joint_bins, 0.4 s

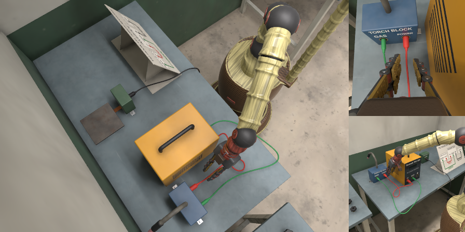R joints -22 0 35 82 -23 39 52, 682 189 955, 49 -7 -87, -24 -97 -6, 29. Torso joints 38. Base. Camera 883 223 2136, -23 -25 -94, -66 75 -4

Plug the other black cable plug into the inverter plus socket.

118 85 132 168 139 130 136 57 128 128 128 128
